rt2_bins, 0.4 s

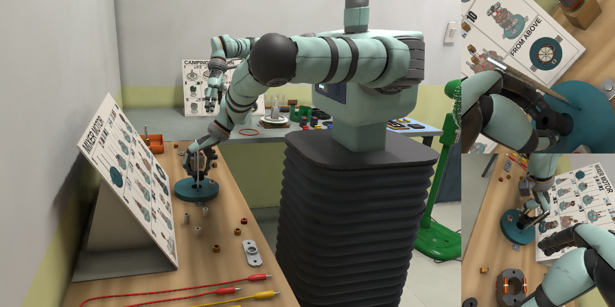R 401 -184 195, 0 0 -100, 47 88 0, 81, tips 13 -10 103, 18 89 104, 3 90 105. L 482 37 61, -2 4 -100, -100 -1 2, 22, tips 12 -22 104, 20 -57 105, 5 -55 105. Base. Camera 587 891 452, -21 -91 -36, -98 21 4

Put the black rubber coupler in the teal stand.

0 128 128 128 128 128 128 0 128 128 128 128 128 128 128 128 128 132 127 115 128 128 128 232 128 128 128 128 128 128 128 128 128 128 128 128
